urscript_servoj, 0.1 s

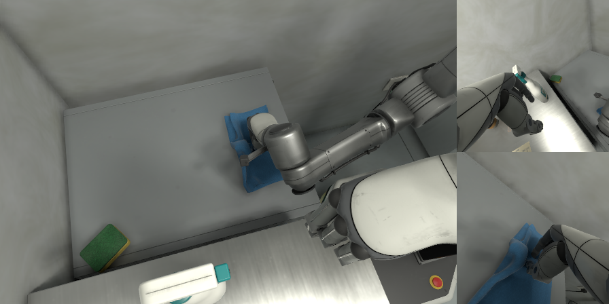R joints 6 0 -14 86 -34 -102 101, 493 -303 722, -1 0 -100, 0 -100 0, 0, tips 18 42 130, 19 60 130, 7 47 76, -11 43 68. L joints 87 42 -73 136 59 -100 109, 520 4 1152, -1 0 -100, -100 1 1, 28, tips 13 -20 134, 17 -82 136, 7 -47 80, -11 -44 71. Torso joints 798. Camera 666 41 1504, -11 -40 -91, -97 26 1
servoj([0.1133, 0.0080, -0.2424, 1.5075, -0.5911, -1.7727, 1.7704]) # right
rq_move(255) # right
set_thumb([0.018, 0.042, 0.130]) # right
set_index([0.019, 0.060, 0.130]) # right
set_middle([0.007, 0.047, 0.076]) # right
set_ring([-0.011, 0.043, 0.068]) # right
servoj([1.5254, 0.7256, -1.2727, 2.3734, 1.0308, -1.7465, 1.9063]) # left
rq_move(185) # left
set_thumb([0.013, -0.020, 0.134]) # left
set_index([0.017, -0.082, 0.136]) # left
set_middle([0.007, -0.047, 0.080]) # left
set_ring([-0.011, -0.044, 0.071]) # left
set_torso([0.798])

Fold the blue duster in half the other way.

servoj([0.1109, 0.0128, -0.2399, 1.5037, -0.5902, -1.7656, 1.7716]) # right
set_thumb([0.018, 0.057, 0.125]) # right
set_index([0.020, 0.047, 0.126]) # right
set_middle([0.007, 0.047, 0.073]) # right
set_ring([-0.011, 0.043, 0.066]) # right
set_index([0.016, -0.082, 0.136]) # left
set_ring([-0.011, -0.044, 0.072]) # left
